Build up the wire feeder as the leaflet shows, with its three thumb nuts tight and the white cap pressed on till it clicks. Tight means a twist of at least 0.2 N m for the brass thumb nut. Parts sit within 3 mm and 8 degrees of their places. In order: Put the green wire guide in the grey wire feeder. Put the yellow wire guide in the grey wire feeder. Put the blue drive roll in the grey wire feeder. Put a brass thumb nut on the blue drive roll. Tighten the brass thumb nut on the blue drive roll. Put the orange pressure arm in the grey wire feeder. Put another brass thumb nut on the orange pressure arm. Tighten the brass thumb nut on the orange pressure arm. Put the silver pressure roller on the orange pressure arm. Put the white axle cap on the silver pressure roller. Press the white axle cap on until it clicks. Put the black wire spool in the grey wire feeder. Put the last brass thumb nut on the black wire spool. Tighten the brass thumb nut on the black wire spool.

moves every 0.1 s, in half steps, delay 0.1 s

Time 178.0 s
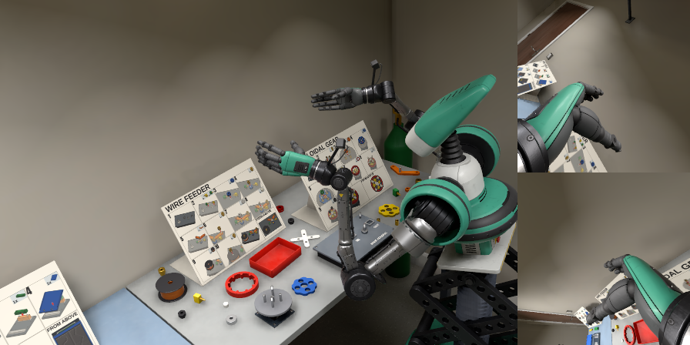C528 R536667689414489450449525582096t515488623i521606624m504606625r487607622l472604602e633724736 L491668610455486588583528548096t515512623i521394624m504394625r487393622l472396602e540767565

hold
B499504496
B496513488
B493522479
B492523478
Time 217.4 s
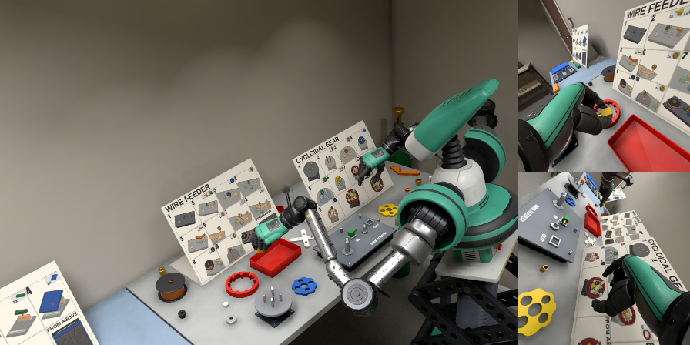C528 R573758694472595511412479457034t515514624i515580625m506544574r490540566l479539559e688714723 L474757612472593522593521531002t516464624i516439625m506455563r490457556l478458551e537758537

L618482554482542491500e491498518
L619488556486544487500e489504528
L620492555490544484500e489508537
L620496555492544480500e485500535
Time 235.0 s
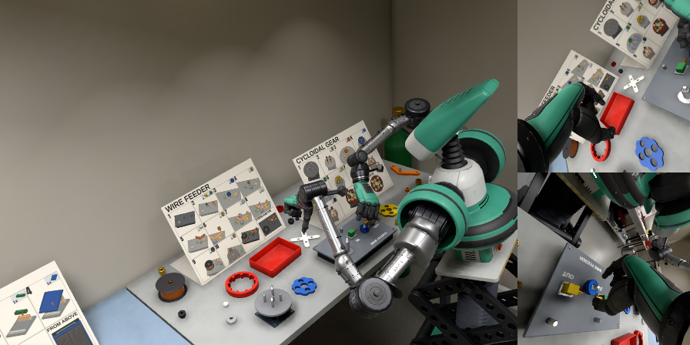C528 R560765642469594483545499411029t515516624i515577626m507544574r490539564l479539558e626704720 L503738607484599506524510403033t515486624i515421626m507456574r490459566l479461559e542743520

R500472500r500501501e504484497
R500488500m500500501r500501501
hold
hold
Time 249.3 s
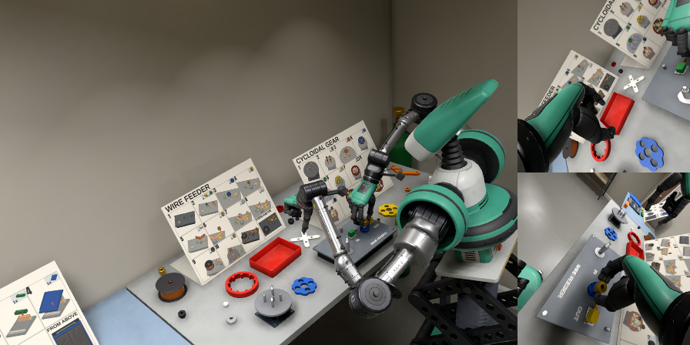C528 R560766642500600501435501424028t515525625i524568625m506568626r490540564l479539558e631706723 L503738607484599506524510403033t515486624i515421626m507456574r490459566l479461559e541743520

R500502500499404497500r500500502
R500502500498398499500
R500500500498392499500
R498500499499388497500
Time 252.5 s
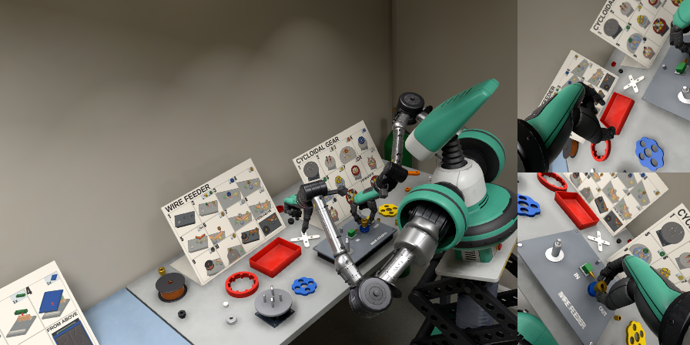C528 R560767642500600498420502560017t514531624i524563625m506564625r490543556l478542551e611694704 L503738607484599506524510403033t515486624i515421626m507456574r490459566l479461559e542743520

R498498499504622500500t501506498i499497499m500497499e426500410
R498498499503616499500t500499500i500501500m500501500e443498416
R498498499503544499500t500498500i500502500m500502500e481484457
R500498500503452499500t500498500i500502500m500502500
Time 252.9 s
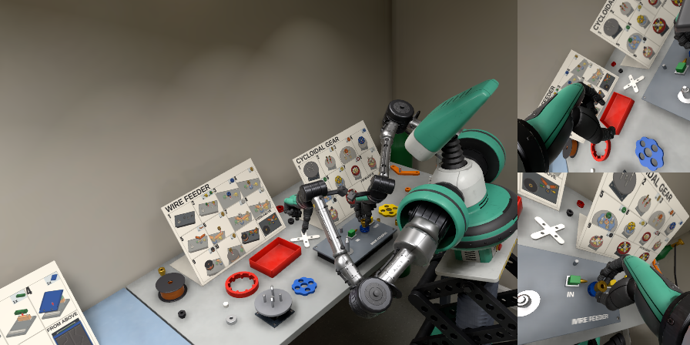C528 R560767642500600500475500597020t514530624i524564625m506566625r490543556l478542551e601692690 L503738607484599506524510403033t515486624i515421626m507456574r490459566l479461559e542743520

R504498502500394500500t500497500i500503500m500502500
R504498502500378500500t500497500m500502500
R502500501500378500500r500500501
R500500500500378500500t501498500i500501500r500500503l501498503e590520589
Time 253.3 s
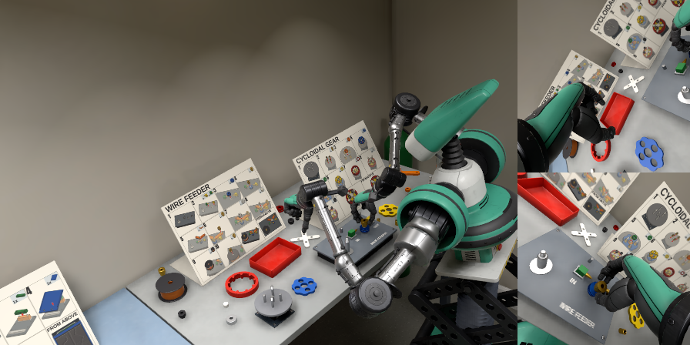C528 R560767642501600500413501548026t514527624i524567625m506568625r490543556l478542551e613692706 L503738607484599506524510403033t515486624i515421626m507456574r490459566l479461559e542743520

R500500500500382500500r500499503l501497504
R501498503499388502500r500498506l500499504e584528564
R501498503497398501500r500499504l500500503
R499498502497410501500r500500504l500500502
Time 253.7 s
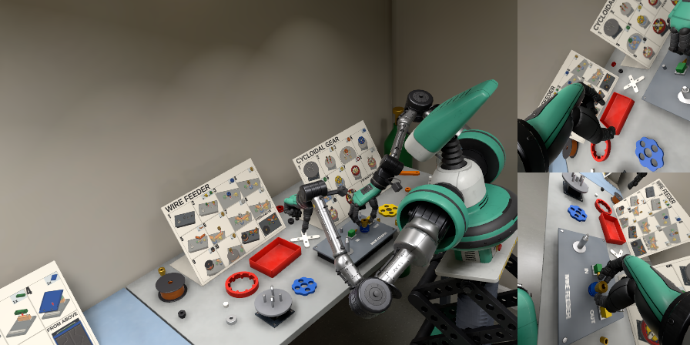C528 R561767642501600501405501470028t515526624i524568625m506568625r490541562l478540556e629698719 L503738607484599506524510403033t515486624i515421626m507456574r490459566l479461559e541743520

R497498501497416501500r500500502l501500502
R496498503499418502500r500500502
R496500503499420502500r500500502l500500502e492578516
R499500502498420499500e477610511
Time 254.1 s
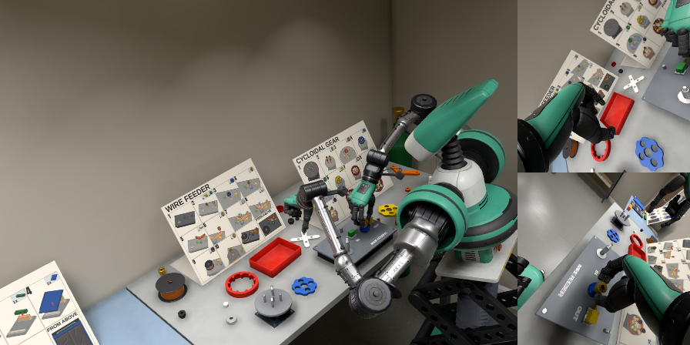C528 R560767642500600501438501422028t515525624i524568625m506568625r490541565l479540558e631708723 L503738607484599506524510403033t515486624i515421626m507456574r490459566l479461559e541743520

R499502502499410497500r500499501e460614496
R499502502501394498500l501500501
R497500501500382500500
R498500499500376500500
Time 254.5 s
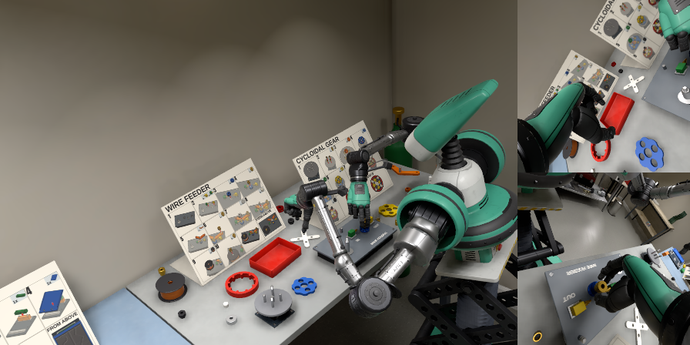C528 R560767643500600500506500400028t515525624i524568625m506568625r490540566l479539560e620725719 L503738607484599506524510403033t515486624i515421626m507456574r490459566l479461559e541743520

R499500497501376498500t500504500i500496500m500495500e409506431
R499500497501376498500
R498498499503404499500i500496500m500495500
R500498500503450499500t500503500i500497500
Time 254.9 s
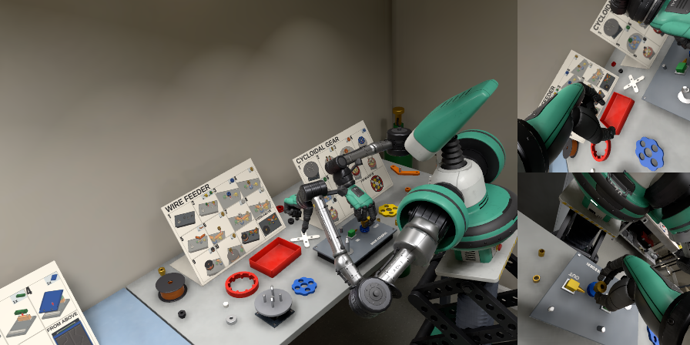C528 R560767642500600499577499437021t515528624i524564625m506563625r490540566l479539560e604727705 L503738607484599506524510403033t515486624i515421626m507456574r490459566l479461559e541743520

Rt502513496i499494498m500494497r500500499l500500499
Rt503528490i498487496m499487494r500500497l500500497
R500500500t504533485i497484494m499484492
R500500500502528501500t503529488i497486495m500486493r500500497l501500497e514494516
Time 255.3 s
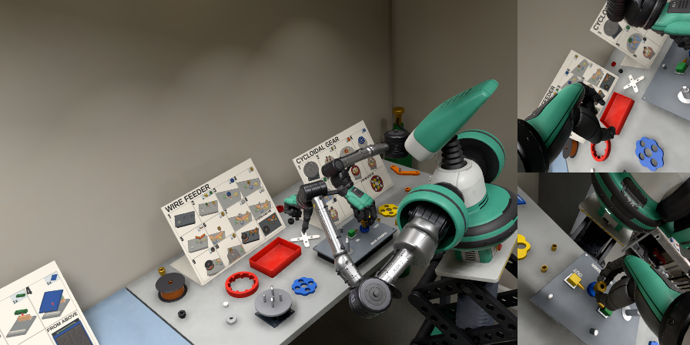C528 R560767643501600500581500442016t515531623i524562625m505561625r490540563l479540557e602726703 L503738607484599506524510403033t515486624i515421626m507456574r490459566l479461559e541743520

R503500499502574501500t503528489m500486494r500500497l501500498
R502500501500608500500t502525491m500487495l501500498e573500569
R502500501500620500500t502522492i499489497m500489496r500500497l500500498
R503500499500622500500t502518495i499491498m500491497l500500498e589486564
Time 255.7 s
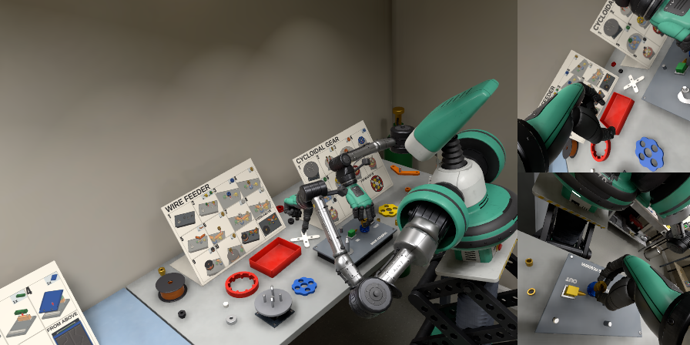C528 R560767643501600501528501404016t514531624i524562625m506562625r491540560l479540555e614726715 L503738607484599506524510403033t515486624i515421626m507456574r490459566l479461559e542743520

R503500499499624502500t502514496i499494498m500493497r499500497l500500498
R503500499499618502500t502510497i499496499m500495498r499501498l500501498
R503500499499606502500t502507498i499497499m500496499e555452525
R501500498499596502500t502506499i499498500m500497499l500501499
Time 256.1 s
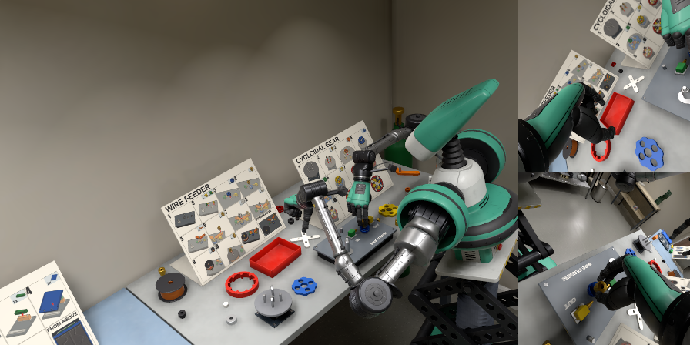C528 R560767643501600501448501415018t513530624i524562625m506562625r490540558l479541552e629719724 L503738607484599506524510403033t515486624i515421626m507456574r490459566l479461559e542743520

R501500498499592502500t503509498i499497499m500495498r500502499l500501499
R503500499499592502500t503512497i499495498m500493497e497482496
R503500499500594500500t503511497m500494498
R502500496500602500500r500501499
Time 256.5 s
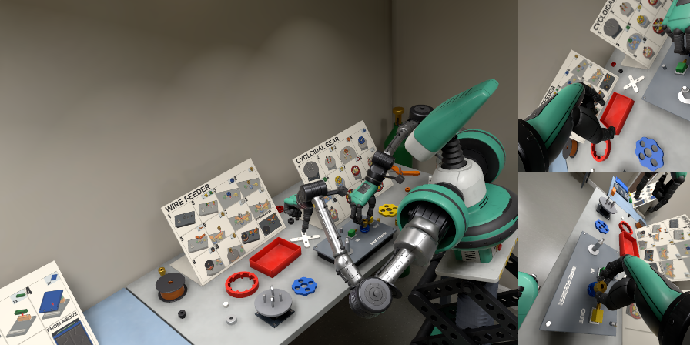C528 R560767643501600499406501465017t514530624i524563625m506563625r490542557l478542551e629714723 L503738607484599506524510403033t515486624i515421626m507456574r490459566l479461559e542743520

R500500496502610501500t503513496i499494498m499492497
R499500497502616501500t503514496i499493498m499491497e404476437
R499498497502620501500t504515495
R499498497503622499500i499492498m500491496e403466408
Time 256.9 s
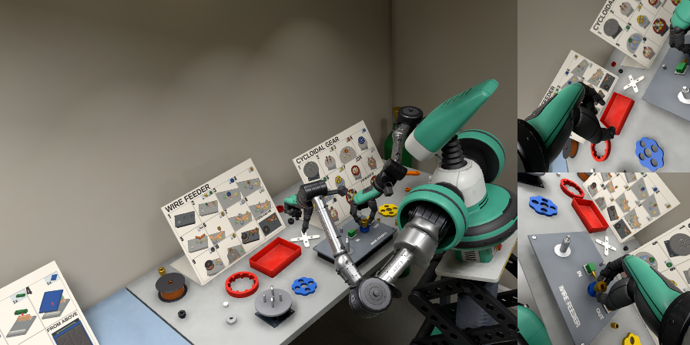C528 R560767642501600498411501545017t514531624i524562625m506562625r490543556l478542551e612710712 L503738607484599506524510403033t515486624i515421626m507456574r490459566l479461559e541743520

R500500496503622499500t503512497i499494499m500493498e420426391
R499500497504622500500t501504499i499498499m500498499e444396383 Le500500500
R499498497504608500500t500499500i500501500m500501500e461432407
R498498499503526499500t500499500i500501500m500501500
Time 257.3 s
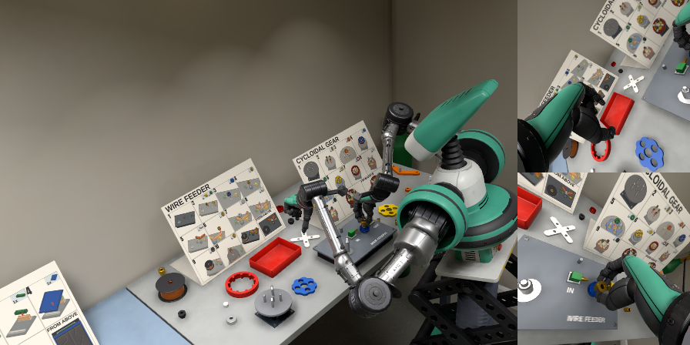C528 R560767642499600500474500597019t514530624i524563625m506564626r490543556l478542551e600695692 L503738607484599506524510403033t515486624i515421626m507456574r490459566l479461559e541743520

R500500500501436498500t500498500i500502500m500501500
R503500504500388500500t500497500i500502499m500501499
R504498502500380500500t500496500i500503500m500502499
R503498499500378500500i500502500e585504586
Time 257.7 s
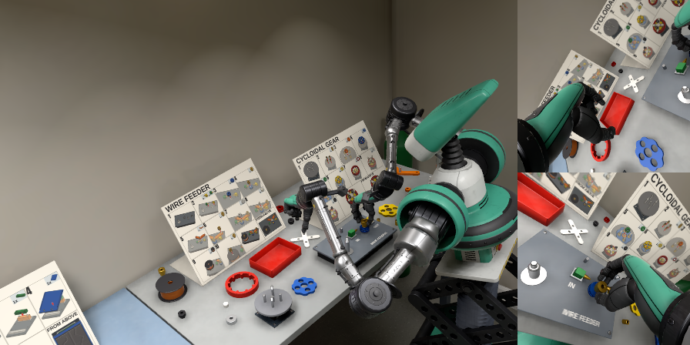C528 R560767642501600500422501563024t514527624i524566625m506566625r490543556l478542551e609694703 L503738607484599506524510403033t515486624i515421626m507456574r490459566l479461559e542743520

R501498498500378500500t501499500m500503500r500500503l500499501
R502498501499384502500i500501500r500499504l501497503
R501500503497390501500r500498507l501498505e584530561
R501500503497400501500
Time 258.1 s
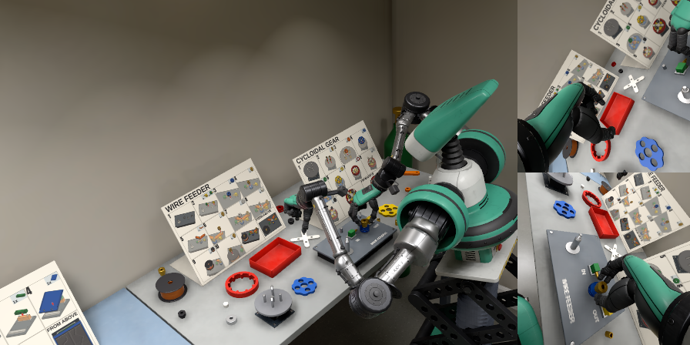C528 R561767642501600501401501484028t515526624i524567625m506569625r490541560l479539554e627699718 L503738607484599506524510403033t515486624i515421626m507456574r490459566l479461559e542743520

R499498502497412501500i500501500m501500500r500501503l500500502
R497500501498418499500r500500502l500500502
R496500503498418499500r500500502
R497500501498418499500l500500502e488574512
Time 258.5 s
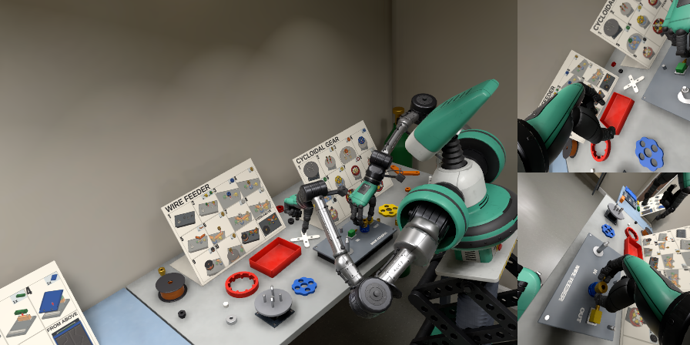C528 R560767642501600501429501429028t515526624i524568625m507569625r490541564l479539558e632705722 L503738607484599506524510403033t515486624i515421626m507456574r490459566l479461559e542743520

R499500502498416499500r500499501l500500502e471600504
R499502502500404500500t500499500r500499501e453596488
R499502502500388500500
R498500499499380497500
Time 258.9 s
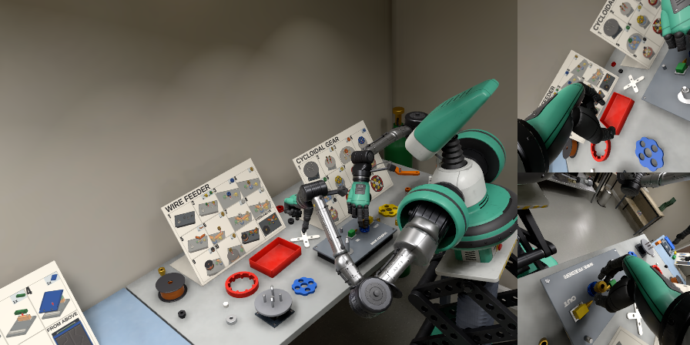C528 R560767643500600501491501400029t515525624i524568625m507569625r490540566l478539559e623723720 L503738607484599506524510403033t515486624i515421626m507456574r490459566l479461559e542743520

R499498497499378497500m500499500e409516440
R499498497501376498500t500504500i500496500m500495500
R498498499503380499500e417494424
R500498500501416498500i500496500m500495500
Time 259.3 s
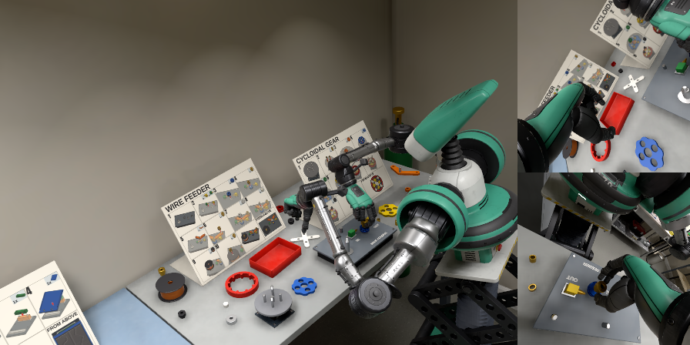C528 R560767643500600500571500429023t515528624i524566625m507565625r490540566l478539559e605725707 L503738607484599506524510403033t515486624i515421626m507456574r490459566l479461559e541743520

R501498498503464499500t500503500i500497500
R502500501503492499500t501501500i499499500
Rt502516495i498493498m499493497r500500498l501500498
R500500500500504500500t503528489i498487495m499487494r500500497
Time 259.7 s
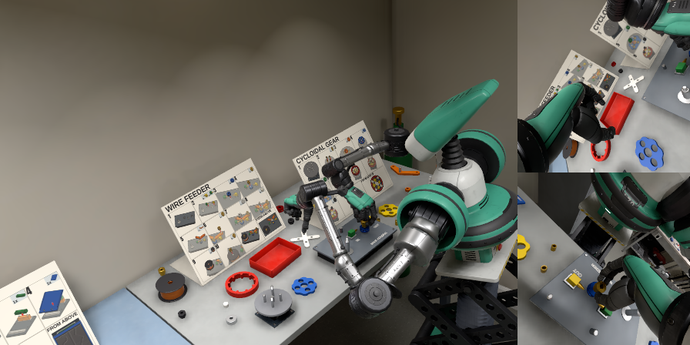C528 R560767642501600500581500442019t515529624i523564625m506563625r490540565l479539559e602725703 L503738607484599506524510403033t515486624i515421626m507456574r490459566l479461559e542743520

R500500500502540501500t502524491i499489496m499488494l501500497
R502500501502586501500t502523492i499488496m500488495r500500497e555500556
R502500501500614500500t502524491i498488496r500500497l501500497
R502500501499622502500r500500497e588490570
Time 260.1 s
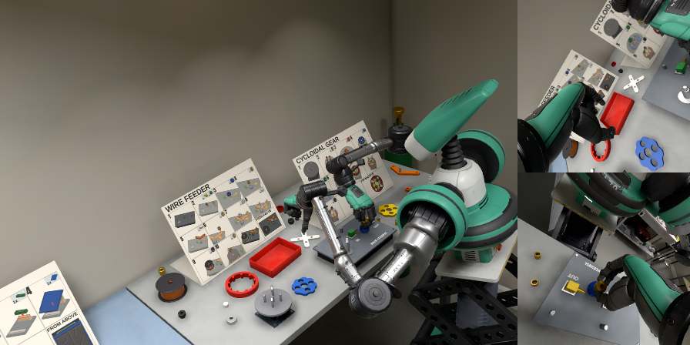C528 R560767642501600501542501409016t514531623i525562624m507562625r490540562l479539556e611725713 L503738607484599506524510403033t515486624i515421626m507456574r490459566l479461559e542743520

R502500501499622502500m499488495r500500497l500500498
R503500499499622502500t504524491i497490497r500500497l500500498e585464549
R503500499499612502500t505522492i498491497m499489495l500501498e567444531
R501500498497598501500t504520494m500490496r499501498
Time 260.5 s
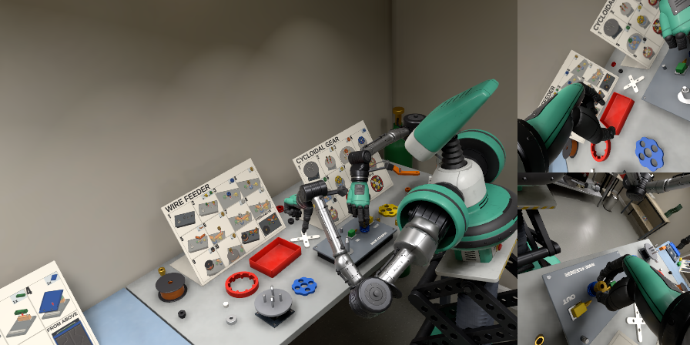C528 R560767643501600501459501409016t513531623i524562625m506562625r491540558l479539553e628717723 L503738607484599506524510403033t515486624i515421626m507456574r490459566l479461559e542743520

R501500498497588501500t504519494i498492498l500501499e529444505
R502500496500586500500t504518494i498493498m500491496l500501499
R502500496502584501500t504517495i498494498m499492497r500501499e494444486
R502500496502586501500t504515495i499494498l500501499
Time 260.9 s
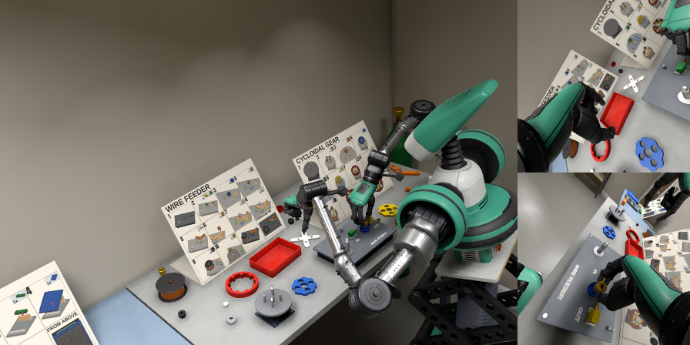C528 R560767643501600500413501450017t513530624i523562625m506562625r490541557l479541552e631707723 L503738607484599506524510403033t515486624i515421626m507456574r490459566l479461559e541743520

R502500496500594500500t504515496m499493497r500502499
R501500498500604500500t504516495m500492497e435470459
R499500497502612501500t504517494i499492497m500491496
R499500497503618499500t504518494m500490496
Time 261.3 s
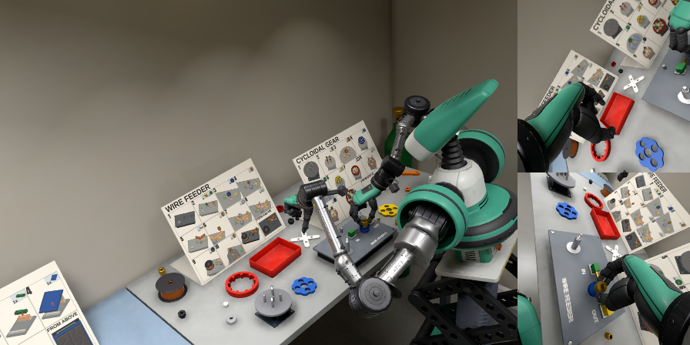C528 R560767643501600498402501521017t514531623i524562625m506562625r490542556l478542551e619701715 L503738607484599506524509403033t515486624i515421626m507456574r490459566l479461559e541743520

R499498497503622499500e401488411
R499500497503622499500t504516495i498493498m500491497e412490408
R499500497504622500500t502507498i499497499m500496498e432464398
R499498497503616499500t500499500i500501500m500501500e450462406
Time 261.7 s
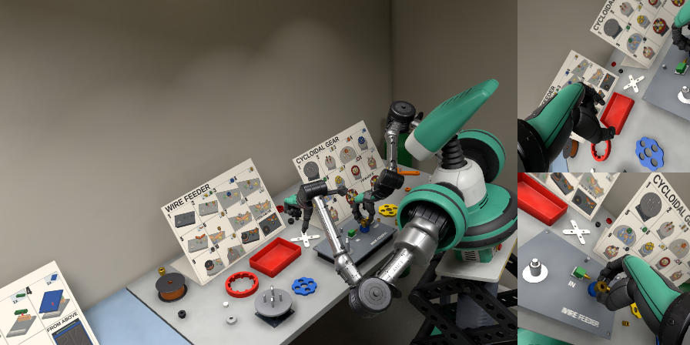C528 R560767642500600499453501588017t514531623i524563625m506562625r490542556l478542551e603697697 L503738607484599506524509403033t515486624i515421626m507456574r490459566l479461559e542743520

R499498497503544499500t500499500e481484462
R500498500503450499500t500498500i500501500m500501500
R501500503501394498500t500497500i500502500m500501500
R502500501500380500500t500497500m500502500e568492576
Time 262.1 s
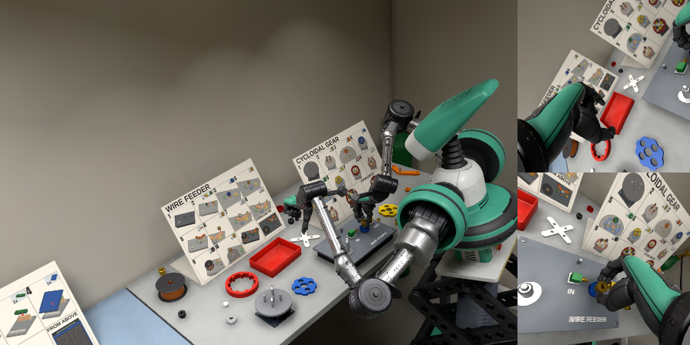C528 R560767642500600500442501581022t513528624i524565625m506565625r490542556l478542551e605694698 L503738607484599506524510403033t515486624i515421626m507456574r490459566l479461559e542743520

R503498499500378500500
R503498499500376500500t501499500i500501500m500502499r500500503l500500502e594512586
R502498501500382500500t501499501i500502501m500502500r500499504l500499503
R501498503499388502500r500497504l501498506
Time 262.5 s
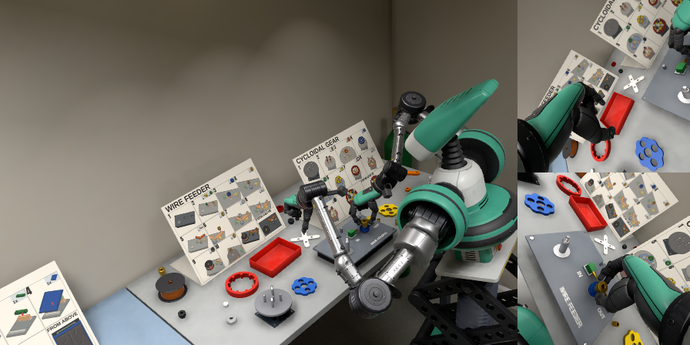C528 R560767642502600500400502507026t514526624i524567625m506568625r490542559l478541553e622696714 L503738607484599506524510403033t515486624i515421626m507456574r490459566l479461559e542743520

R501500503499398502500r500499505e566528543
R499500502499410502500t501500500r500499505l500500503
R497498501497416501500r500500504l500500502
R496500503498418499500l500500502
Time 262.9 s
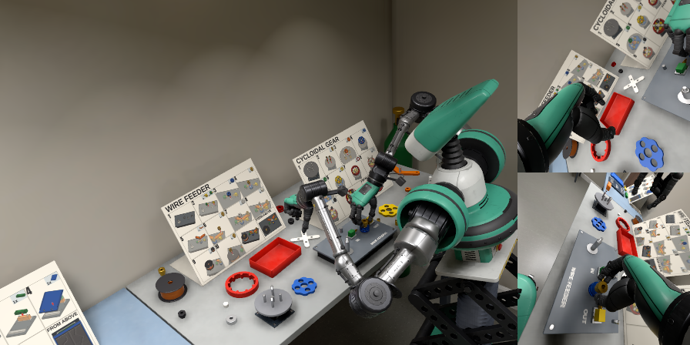C528 R561767642501600501418501443028t515526624i524568626m506568625r490540564l478540558e632701722 L503738607484599506524510403033t515486624i515421626m507456574r490459566l479461559e542743520

R496500503498418499500r500500502e490580515
R499500502498416499500r500500501e477614511
R501502503498406499500e457614492
R499500502500392500500
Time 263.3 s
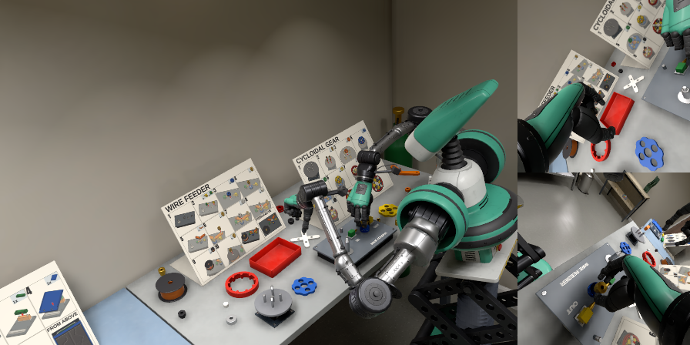C528 R560767643500600500467500406028t515526624i524568626m506568625r490540566l478540559e627721723 L503738607484599506524510403033t515486624i515421626m507456574r490459566l479461559e541743520

R498500499501380498500
R499500497501376498500i500498500m500499500
R499500497501376498500t500505500i500494500m500495500e410506429
R498498499501378498500
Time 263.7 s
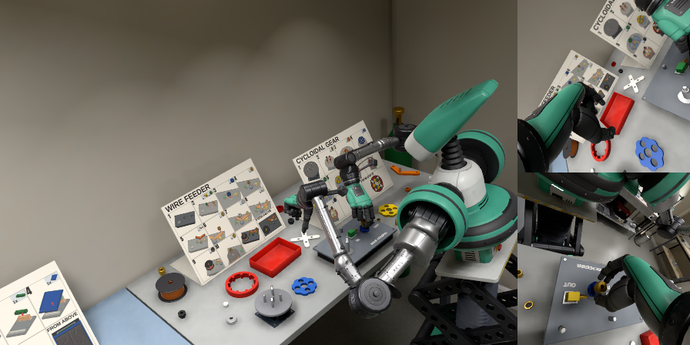C528 R560768642500600500551500414025t515527624i524566626m506567625r490540566l478540559e610727711 L503738607484599506524510403033t515486624i515421626m507456574r490459566l479461559e541743520

R500498500501408498500m500495500
R501500498503456499500t501506498i499495498m500498498
Rt502518494i498490496m500493496r500500497l501500498
Rt502526490i498487495m500490495
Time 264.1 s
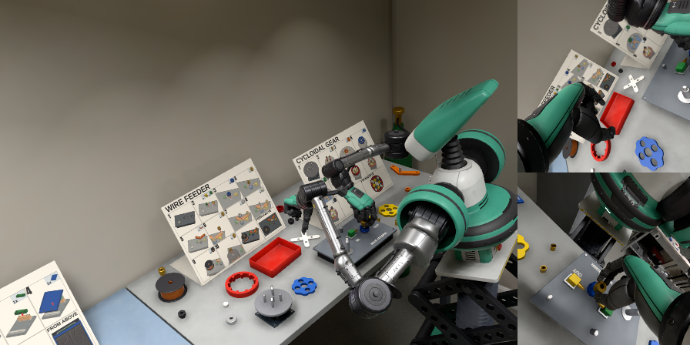C528 R560767642500600500581500441018t516530624i524563625m506562624r490540565l479540559e603727703 L503738607484599506524510403033t515486624i515421626m507456574r490459566l479461559e542743520

R500498500t502526490i498487495r500500497l501500497
R500498500500530500500t502527489i498486495m500490496r500500497e517494520
R502498501500578500500t502525490r500500497l500500498
R502498501500610500500t502524491i497487496r500500497l500500498e573500569
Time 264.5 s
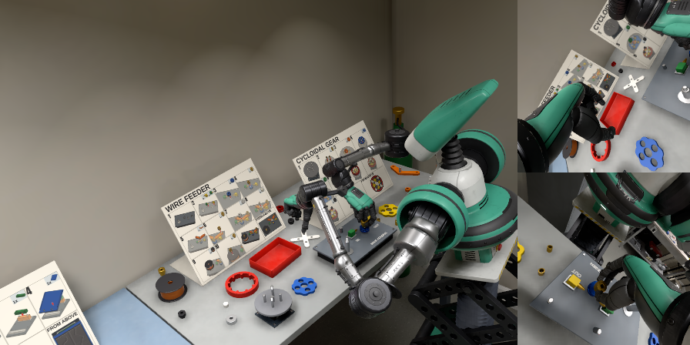C528 R560767643500600501564500423016t515531624i524562625m506562624r490540561l479540556e607727708 L503738607484599506524510403033t515486624i515421626m507456574r490459566l479461559e542743520

R503498499500620500500t502519493i498490496m499493497r500500497l500500498
R503498499500622500500t502518494i498491497l500501498
R503498499499622502500t502516495m500494498r500501497l500501498e588470552
R501498498499616502500t503515495i498492498m500495498l500501498
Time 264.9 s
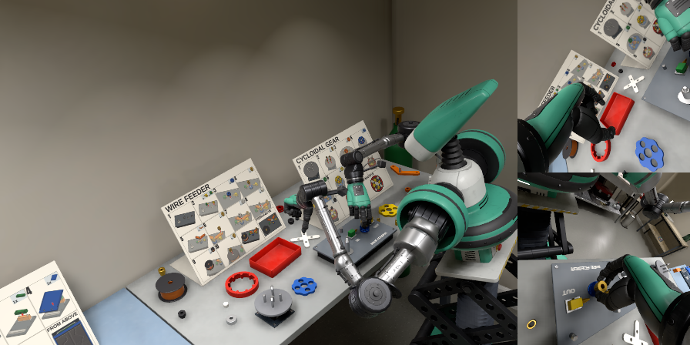C528 R560768643501600501482501402016t514531624i524562625m506562624r490540558l479541553e624724721 L503738607484599506524510403033t515486624i515421626m507456574r490459566l479461559e542743520

R501498498499604502500t503514496i498493498l500501498
R501498498499596502500r499501499
R501498498499594502500t503515495i499492497
R501498498502594501500t503516495m500494498r500502499
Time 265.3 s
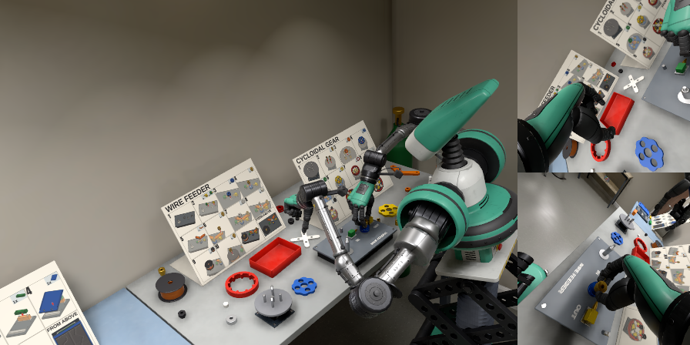C528 R560768642501600499421501438017t514531624i524562625m506563624r490541556l478542551e632716724 L503738607484599506524510403033t515486624i515421626m507456574r490459566l479461559e542743520

R501498498502598501500t504519494i499489497m500492497
R499498497502604501500t504521493i498488497m500490497
R499498497502610501500
R499498497502616501500t504520493r499501500
